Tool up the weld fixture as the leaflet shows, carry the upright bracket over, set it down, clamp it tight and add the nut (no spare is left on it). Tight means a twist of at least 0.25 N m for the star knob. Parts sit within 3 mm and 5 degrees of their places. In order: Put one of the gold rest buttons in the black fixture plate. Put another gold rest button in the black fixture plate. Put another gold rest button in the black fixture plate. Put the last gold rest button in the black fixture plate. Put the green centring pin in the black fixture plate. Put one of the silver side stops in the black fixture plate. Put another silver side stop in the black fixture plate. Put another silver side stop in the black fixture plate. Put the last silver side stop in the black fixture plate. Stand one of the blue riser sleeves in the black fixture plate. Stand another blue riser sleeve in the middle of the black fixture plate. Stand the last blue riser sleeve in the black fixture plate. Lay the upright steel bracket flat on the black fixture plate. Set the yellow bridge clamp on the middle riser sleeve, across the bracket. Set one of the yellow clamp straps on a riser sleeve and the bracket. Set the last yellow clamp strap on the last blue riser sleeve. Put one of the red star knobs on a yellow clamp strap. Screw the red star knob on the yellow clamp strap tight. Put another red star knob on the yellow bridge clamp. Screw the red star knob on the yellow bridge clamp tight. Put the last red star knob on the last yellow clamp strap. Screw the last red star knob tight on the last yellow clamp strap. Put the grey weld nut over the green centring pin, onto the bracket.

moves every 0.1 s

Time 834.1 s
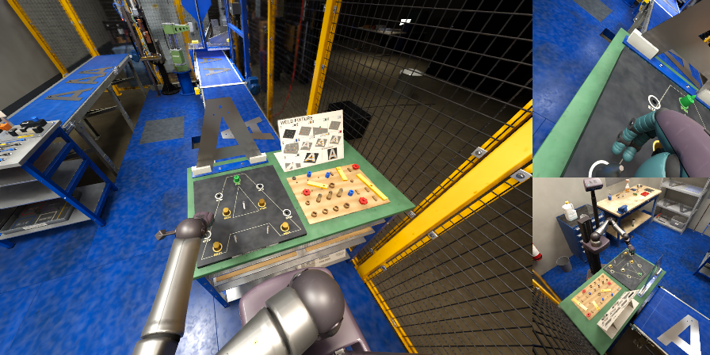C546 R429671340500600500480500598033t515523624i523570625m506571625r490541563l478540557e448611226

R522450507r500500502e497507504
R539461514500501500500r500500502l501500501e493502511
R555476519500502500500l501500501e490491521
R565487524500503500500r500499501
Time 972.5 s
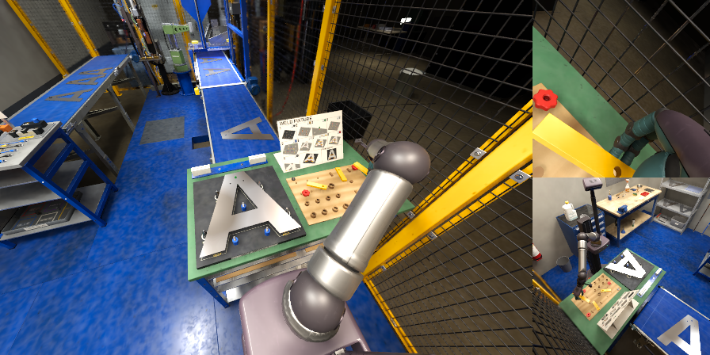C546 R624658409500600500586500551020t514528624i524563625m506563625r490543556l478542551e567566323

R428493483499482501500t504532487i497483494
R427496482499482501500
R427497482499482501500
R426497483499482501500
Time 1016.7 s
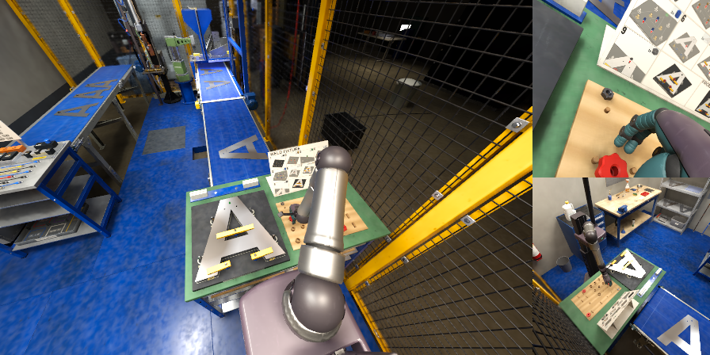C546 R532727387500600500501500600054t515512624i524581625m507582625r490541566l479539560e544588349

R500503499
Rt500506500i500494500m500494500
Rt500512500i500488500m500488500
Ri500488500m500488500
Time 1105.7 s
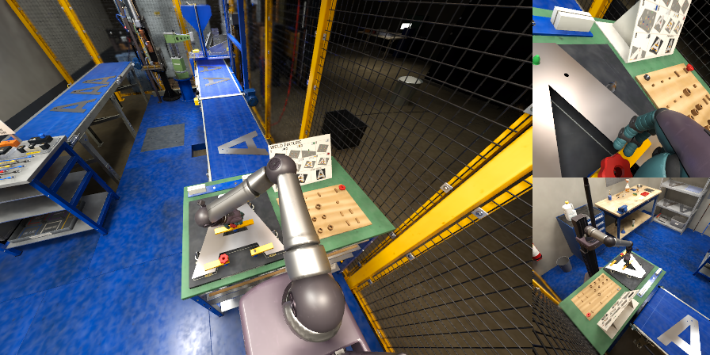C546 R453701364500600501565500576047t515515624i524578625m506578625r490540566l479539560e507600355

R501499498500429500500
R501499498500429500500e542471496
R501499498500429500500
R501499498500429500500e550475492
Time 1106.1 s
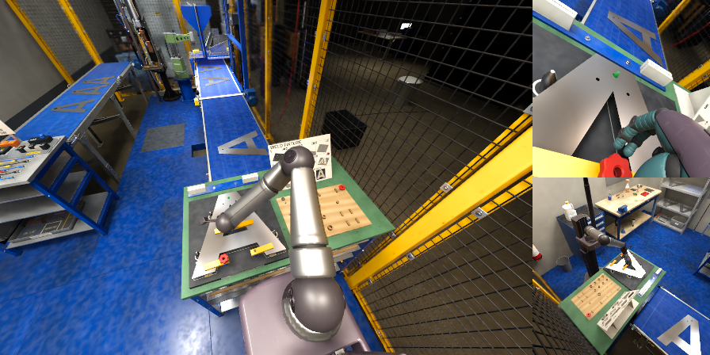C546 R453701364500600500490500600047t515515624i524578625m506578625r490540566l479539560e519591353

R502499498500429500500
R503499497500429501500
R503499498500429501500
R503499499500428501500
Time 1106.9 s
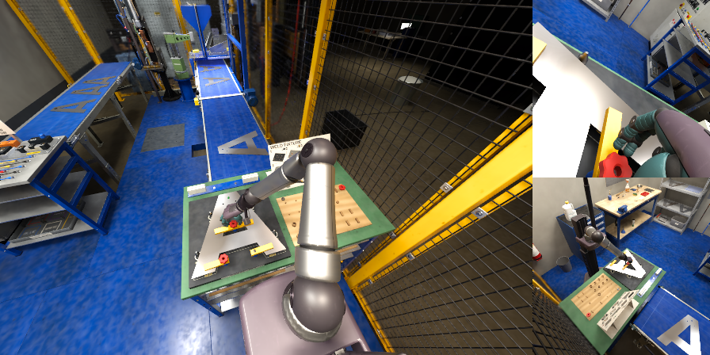C546 R452702363500600502401500486047t515515624i524578625m506578625r490540566l479539560e531580349

R503499500499433500500
R502500501499452500500t501508499i500496500m500496499r500500499l500500499
R502500501499473500500t500503500i500498500m500497500r499500500
Rt501510499i500495499m500495499r500500499
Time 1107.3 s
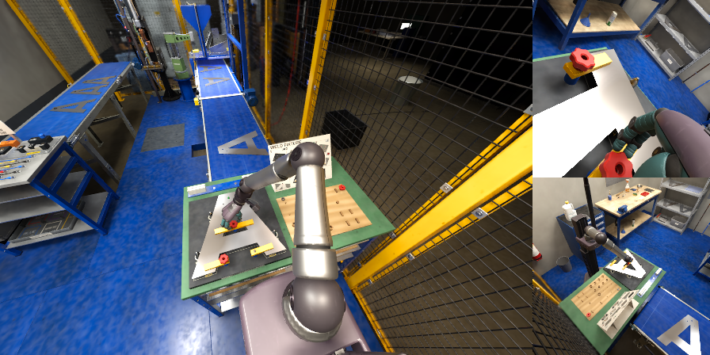C546 R453702363499600501421500438040t515520624i523575625m506575625r490540566l479539559e525586351

Rt500499500i501500500m500500501r500500501
Ri500501500m500501500
Rt500505499i500498500m500497499
Rt501522495i499489498m500489497r500501498l500501498
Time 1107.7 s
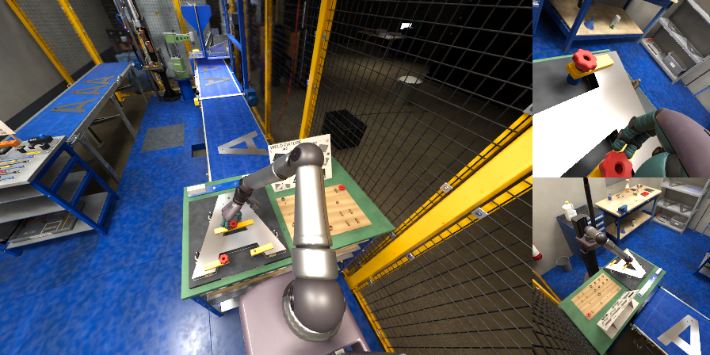C546 R453702363499600500422500437037t515522624i524574625m506574625r490540566l479539559e524586352

Rt503536488i498482496m499482494r500500497l501500497
Rt504539485i498480495m499481493r500500497l501500497
Rt504539484i498479494m499480493r500500497l501500498
Rt505539484r500500497l500500498
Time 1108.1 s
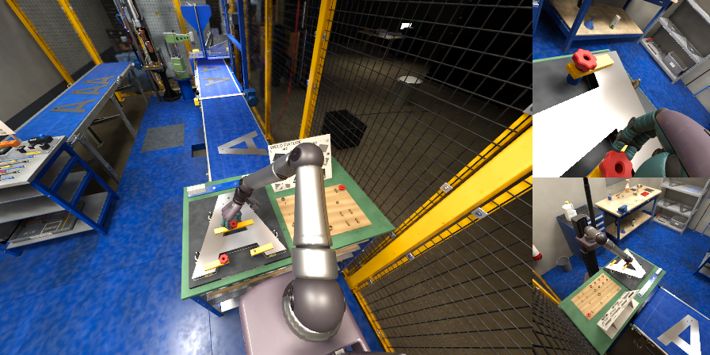C546 R453702363499600500422500437033t515524624i525572625m506572625r490540562l479539556e524586352

Rr500500497l500500498
R500500499r500500497l500500498
hold
Rr500501497l500501498
hold
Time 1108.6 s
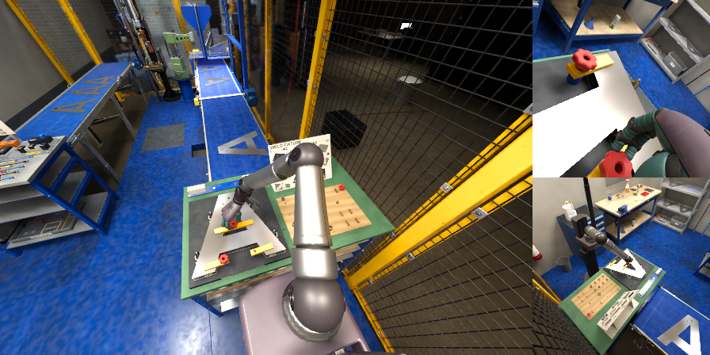C546 R453702364499600500422500437033t515524624i525572625m506571625r490540559l479540553e524586352

R500500499500513500500
R500500499500534500500r499501499l500501499
R500500499500555500500
R500500499500567500500
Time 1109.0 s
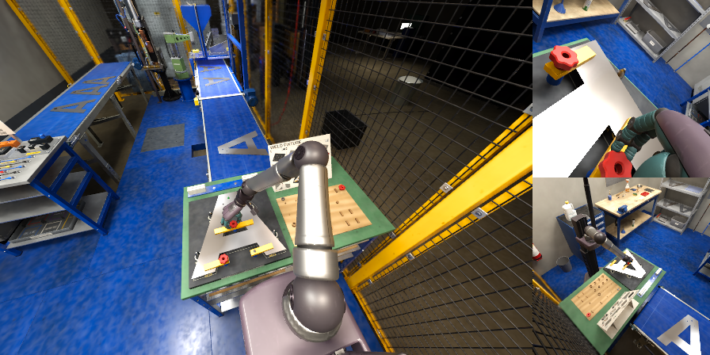C546 R453702363500600500411500454033t515523624i525571625m506571625r490541557l478541551e528583350

R500499500500572501500m500482493r500501499l500501499
R500500500500573501500
R501500500500573501500e511510503
R501500500500573500500e500518508
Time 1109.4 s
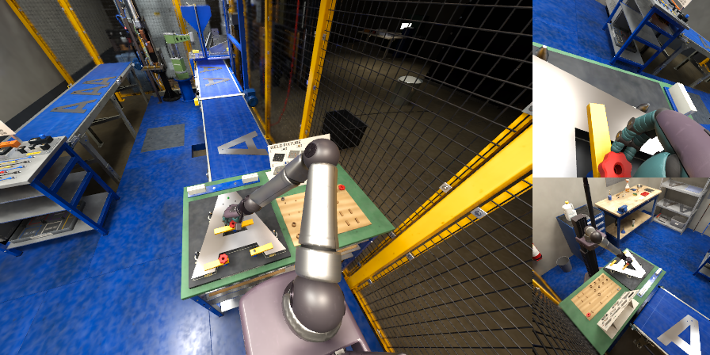C546 R452702364499600500409499541033t515522624i525570625m506570625r490542556l478542551e533581349

R501499500500573500500i497482495m499484494r500501500
R501499500500573500500e470526513
R501500500501574499500
R501499500501574499500t505539484i497483495e451529511
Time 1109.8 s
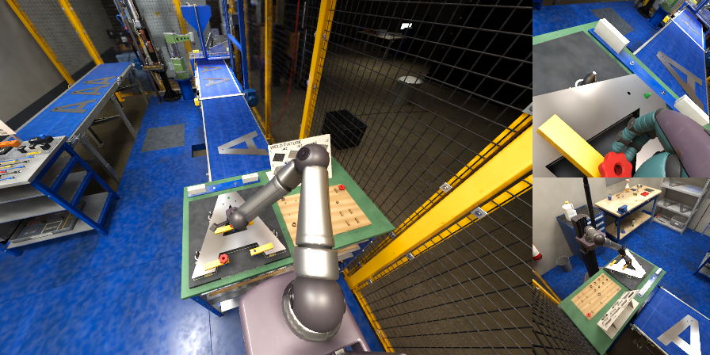C546 R452702364499600499458500591033t515522624i524570625m505570625r490543556l478542550e526588353

R501499500501574499500
R502499500501573499500
R502499500500573499500e459533504
R502499500500573499500t506540484i498482495
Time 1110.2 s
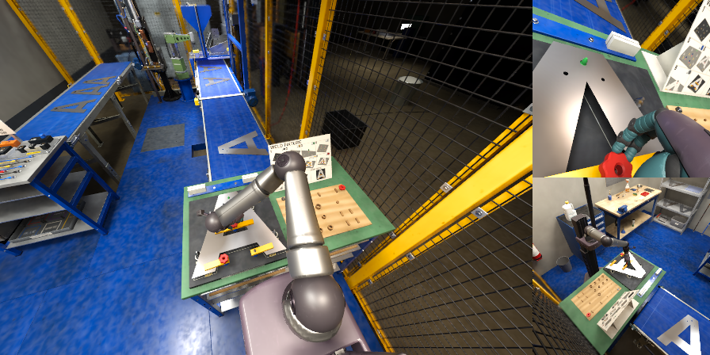C546 R453702364499600500547501588033t515522624i523571625m505570625r490543556l478542550e512598355

R502499500500574499500
R502499499500574499500e478533501
R502499499500573499500
R502499499500573499500e490521500
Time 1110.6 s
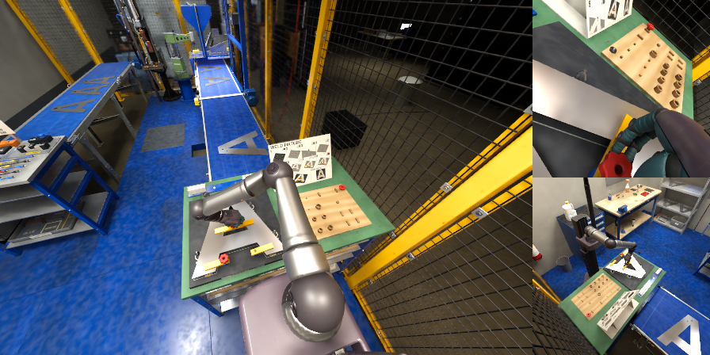C546 R453702364499600501597501526033t515523624i523571625m505570625r490543556l478542550e505608355

R502499500499573500500
R502499500499574500500
R502499500499574500500
R502499500499574500500
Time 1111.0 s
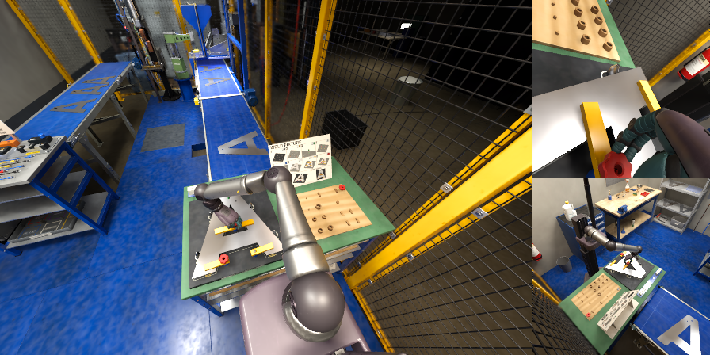C546 R453702363500600501585501447033t516523624i523571625m505570625r490543556l478542550e506614356

R502499500500574500500t504539484m501484494
R502499500500574500500
R502499500499574501500e559512503
R501499499499574501500
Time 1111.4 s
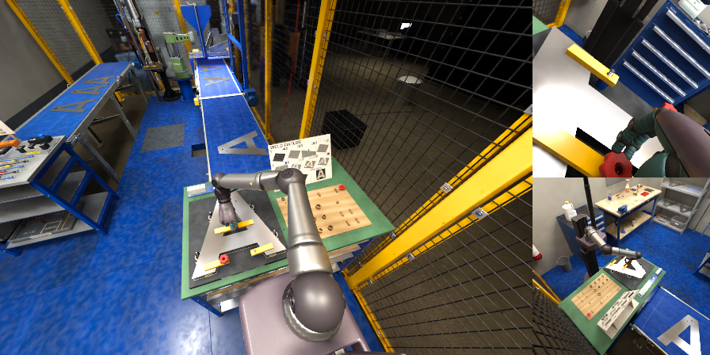C546 R453702363500600501529501404033t513523624i524571625m507571625r490543556l478542550e520618358

R501499499499562501500
R500498499499540501500t511538485i497483495
hold
Rt516536486i497485495
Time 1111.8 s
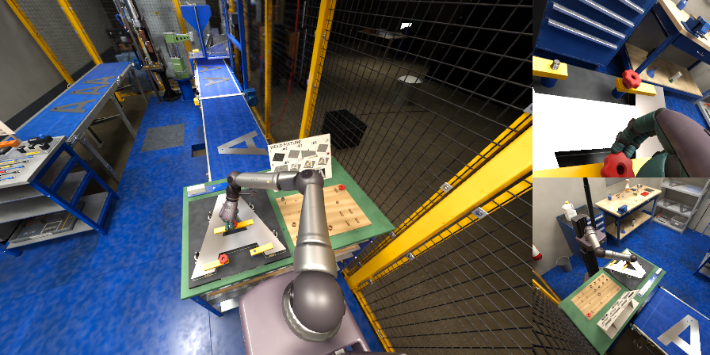C546 R453702363500600500467500406033t507524623i524570625m508573625r490543556l478542550e533618357

Rt517536487
Rt517535487i497485496
R499499500501503501500t517536487
R499499500501513501500
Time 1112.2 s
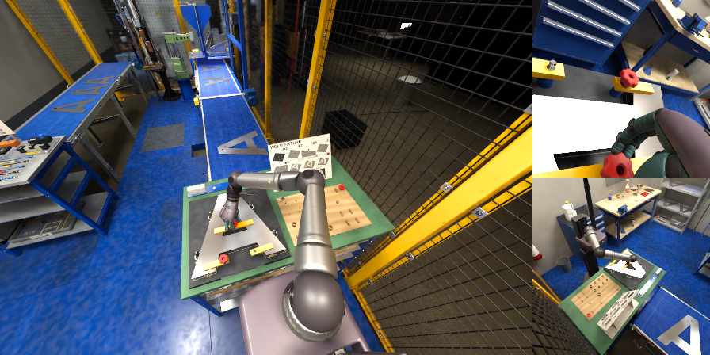C546 R453702363500600500465500406033t514523624i524569625m508572625r490543556l478542550e534618357

R499499500501523500500
R498499500500522500500
R498499500500515500500
hold
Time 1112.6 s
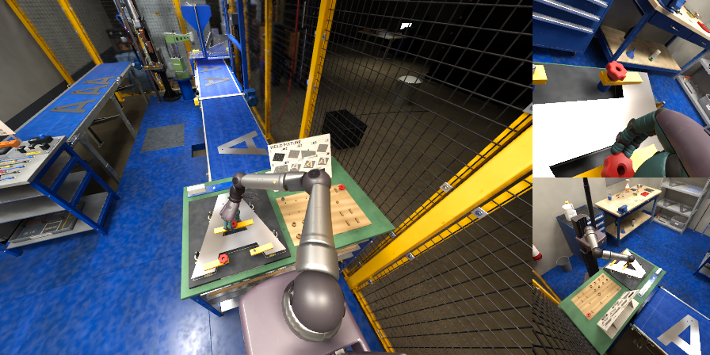C546 R453702363500600500449500414033t515524624i524569625m508573625r490543556l478542550e539617356

Rt510534487i497487496m497482493
hold
hold
Rt505518495i499493498m499491497
Rt499500500i501500500m501500500
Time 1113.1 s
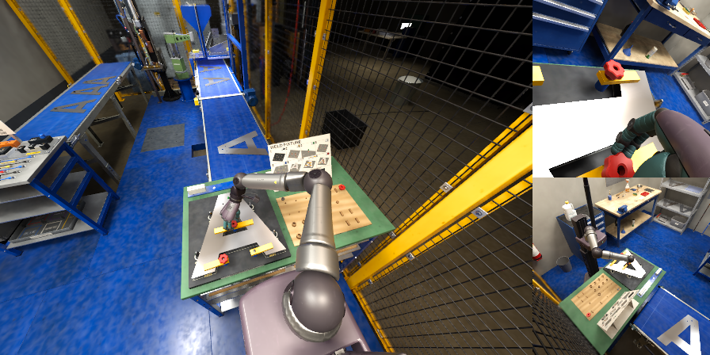C546 R453702363500600500446500416033t515523624i524569625m507573625r490543556l478542550e540617356

Rt500498500i500502500m501502500
Rt500496500i499504500m501504500
Rt500491500i499508500m500508500r500499502l500499501
Ri499509500m499505500r500500504l501498505
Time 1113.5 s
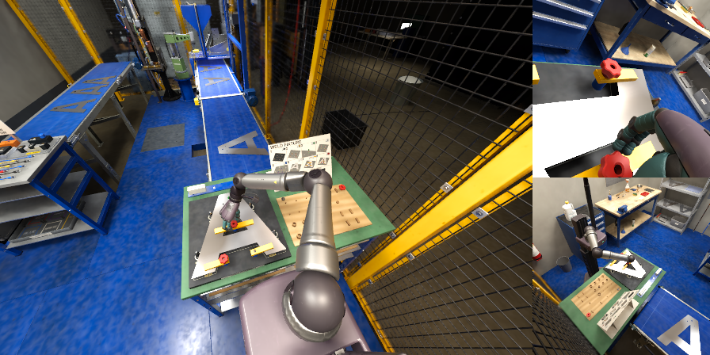C546 R453702363500600500445500417048t515516624i524576625m508580625r490542557l478541551e540617356

Rt500496500i500505500m498501500r500499504l500499504
Rt500501500i500501500r500497504l500500504
R501492500t500499500i500501500m499501500r500498504l501499504e504501499
R501479499r500498503e504493499
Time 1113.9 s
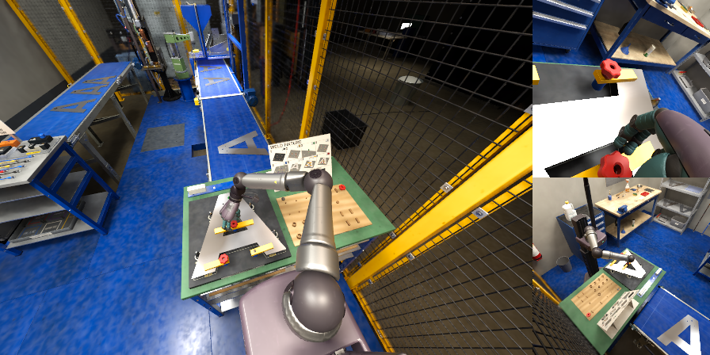C546 R453700363500600500445500417052t515513624i524580625m507580625r490540563l479540557e540617356

R504467501500498500500r500500502l501499503
R511460503500494500500i500501500r500500502
R521466508500489500500
R533478514500483500500
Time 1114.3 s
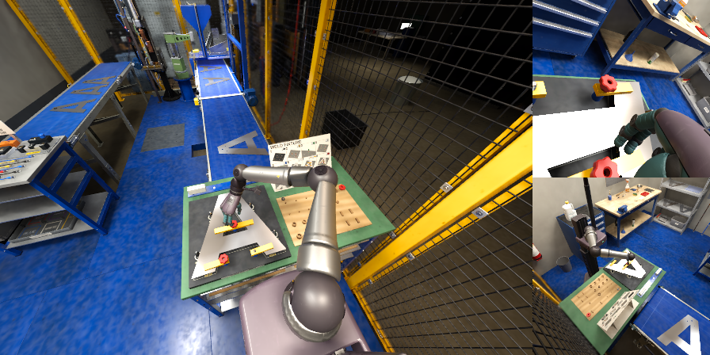C546 R457689365500600500451500413054t515512624i524581625m506581625r490540565l479539559e543612355

R541490518500479500500r500501501
R546496520500476500500
R548499520500475500500
R548499520500475500500
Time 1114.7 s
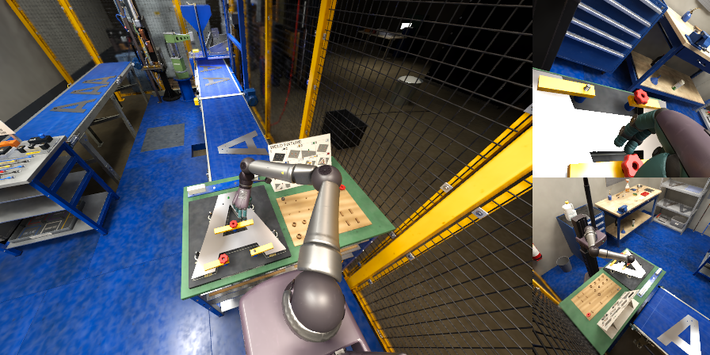C546 R471688372499600500476500403054t515512624i524581625m506581625r490540566l479539559e546611354

R548500520500475499500
R548500521500474499500
R548500520500474499500
R548499520500474499500
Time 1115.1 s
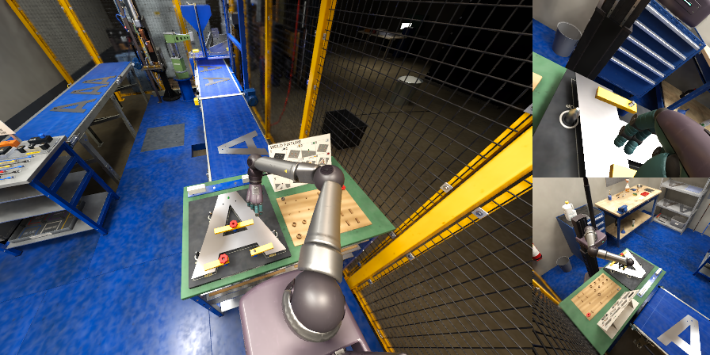C546 R487688379499600500505500400054t515512624i524581625m506581625r490541566l479539559e547610353

R548499520500475499500
R548499520500475499500e502488498
R547500521500475499500e500485498
R548500521500474499500e501484497
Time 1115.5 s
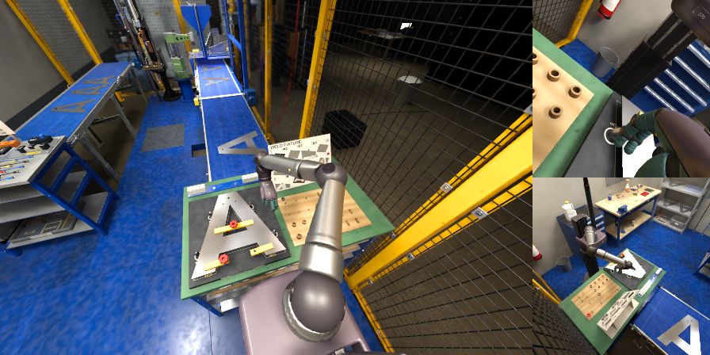C546 R502688386499600500533500405054t515512624i524581625m506581625r490541566l479539559e548607353

R547499521500474500500e499480497
R548499520501474500500e502482497
R548499520501475499500
R548499520500475499500
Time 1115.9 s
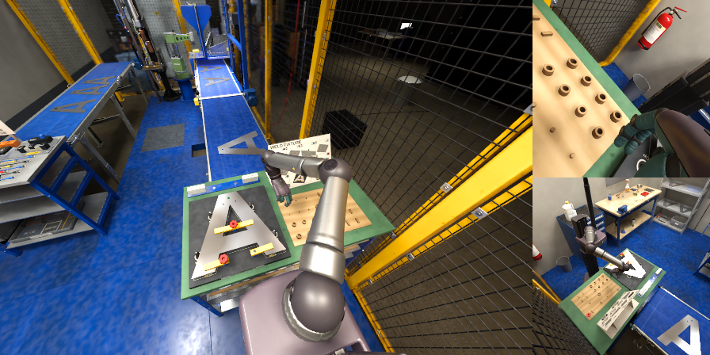C546 R518688393499600500558501419054t515512624i524581625m506581625r490541566l479539559e550601351

R548499520500475499500
R547499520500475500500
R547499520501475500500
R547499520501474500500
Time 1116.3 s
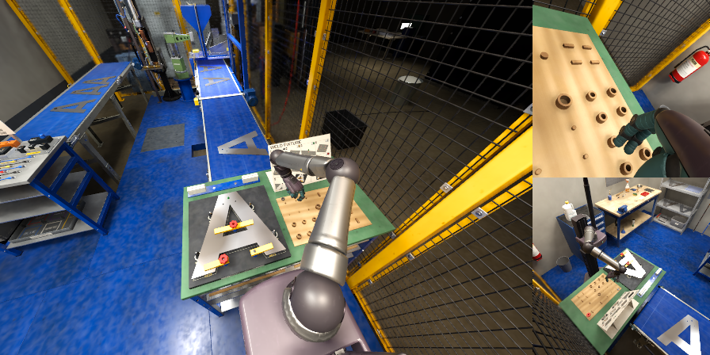C546 R533688400499600500579501439054t515512624i524581625m506581625r490541566l479539559e554599349

R548499520501474499500
R547499520500474499500
R547499520500475499500
R547499520500475499500
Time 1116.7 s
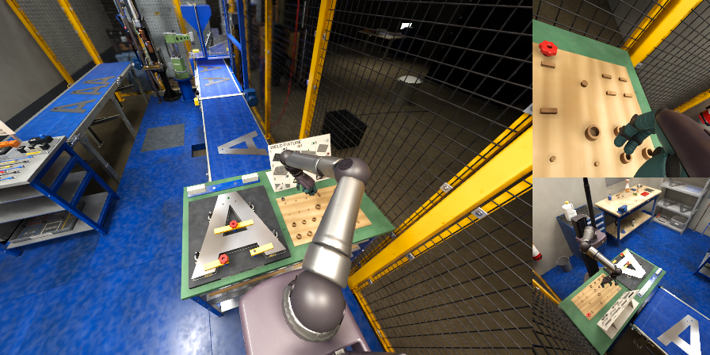C546 R549688407499600500593500464054t515512624i524581625m506581625r490541566l479539559e559596346

R547499520501475500500
R547499520501475500500
R547499520501475500500
R547499520501475499500
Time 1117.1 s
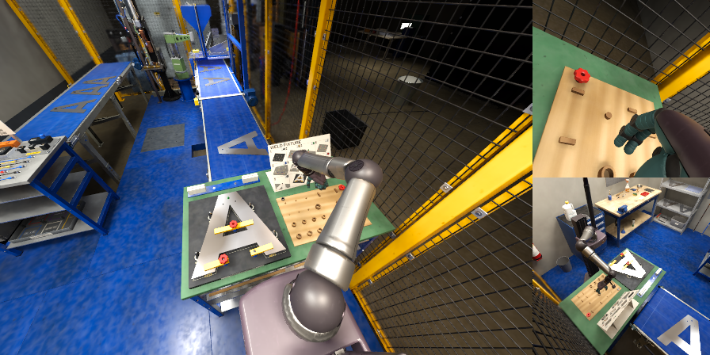C546 R564688414499600500600501492054t515512624i524581625m506581625r490541566l479539559e565594342

R547499520501474499500
R547499520501474500500e523503485
R547499520501475500500e524505484
R547499520501475500500
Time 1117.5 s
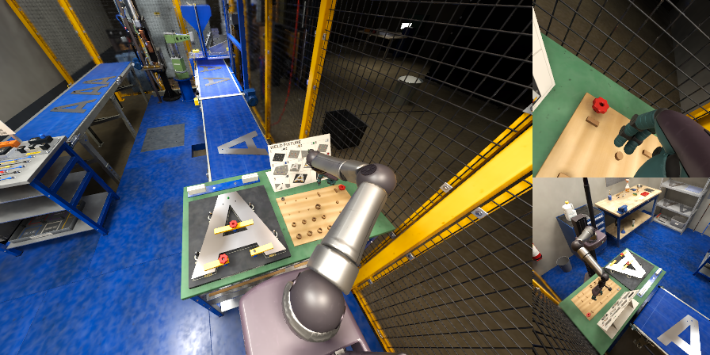C546 R580688421500600500598501520054t515512624i524581625m506581625r490541566l479539559e572594337

R547499520501475500500
R547499520501475500500
R547499520501475500500
R547499520501475500500
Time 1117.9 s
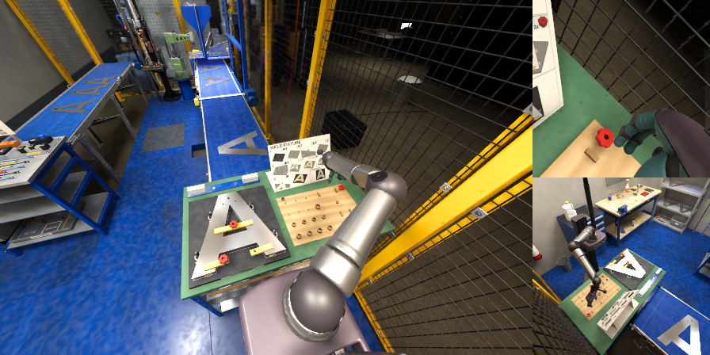C546 R593688427499600499590501544054t515512624i524581625m506581625r490541566l479539559e579598333

R547501520501475500500
R546504520501475500500
R542514518502477500500
R536529515502481500500
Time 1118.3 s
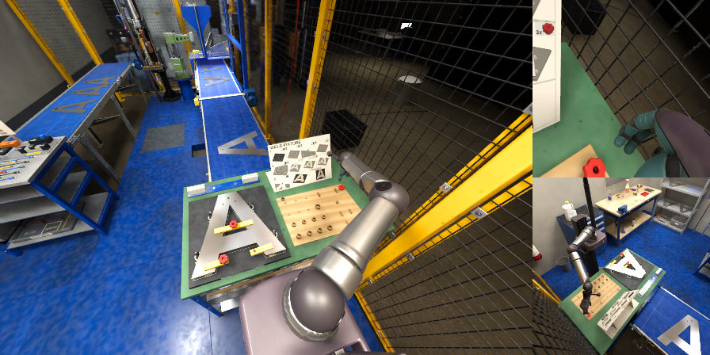C546 R610691434500600499572501570054t515512624i524581625m506581625r490541566l479539559e584606330

R526539510502486500500
R514542506501492500500
R505533502
R501520500
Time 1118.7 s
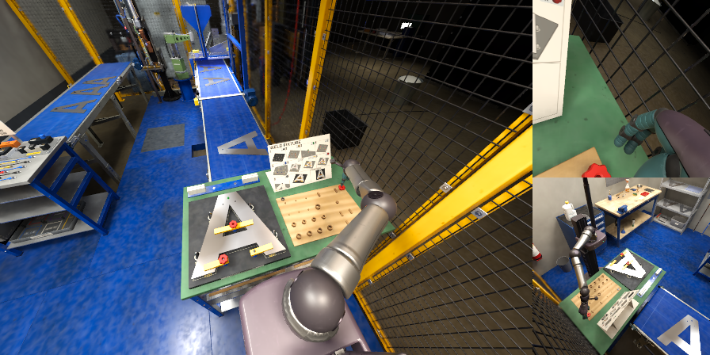C546 R615703437499600500565500576054t515512624i524581625m506581625r490541566l479539559e583619332

hold
hold
hold
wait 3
R498498499
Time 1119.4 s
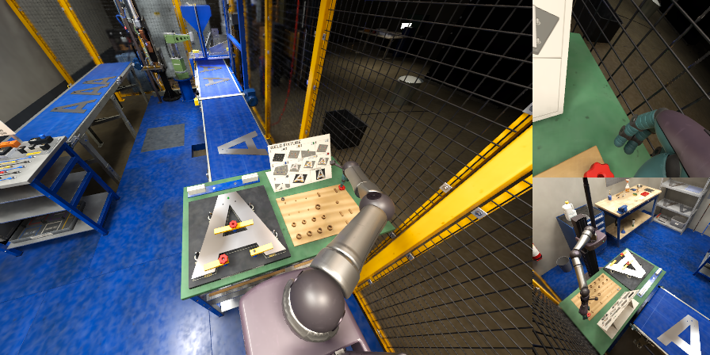C546 R615705437500600500565500576054t515512624i524581625m506581625r490541566l479539559e583621332

R497498499
hold
hold
hold
hold
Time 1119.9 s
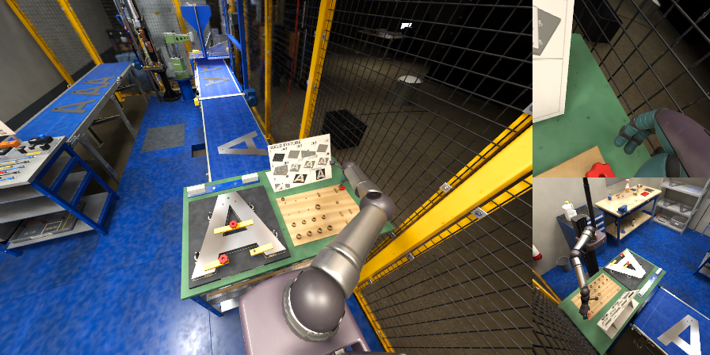C546 R614705437500600500565500576054t515512624i524581625m506581625r490541566l479539559e583621332

R500510497
R501522496
R500530496
R500529497
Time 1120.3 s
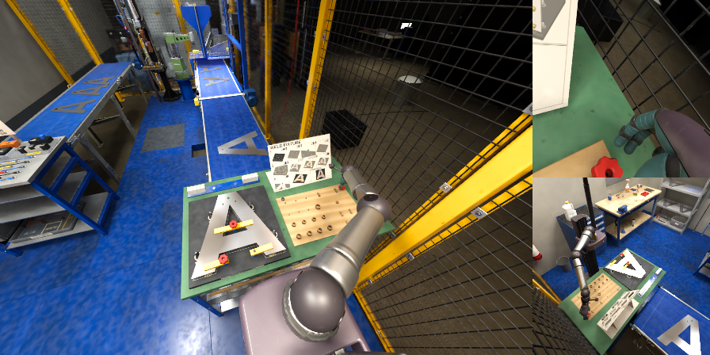C546 R615712436499600500565500576054t515512624i524581625m506581625r490541566l479539559e582624333

R499520498
hold
hold
Rt500506500i500494500m500494500
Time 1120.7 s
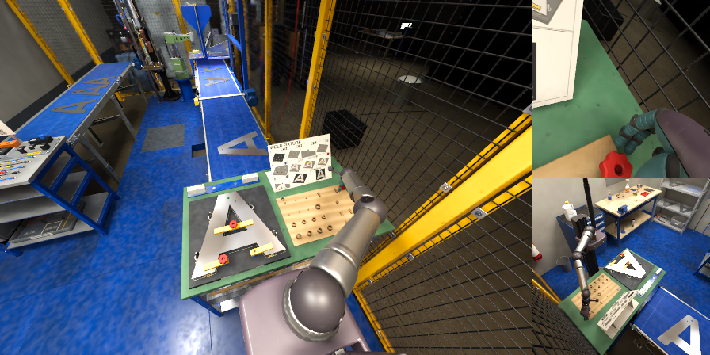C546 R615716436499600500565500576054t515512624i524581625m506581625r490541566l479539559e581628333

Rt500512500i500488500m500488500
Rt500512500i500488500m500488500
Rt500510500i500493500m500495500
Rt501506499i499498500m500497499
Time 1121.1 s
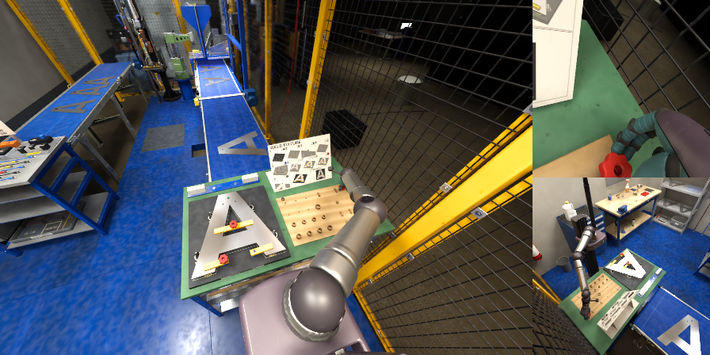C546 R615716436500600500565500576037t515520625i524571626m507572626r490541566l479539559e581628334

Rt502522494i499491498m499489496r500500498l500500498
Rt504536486i498483494m499482492r500500497
Rt503531489i498484495m499484493l501500497
Rt502527491i498486496m500485494r500500497
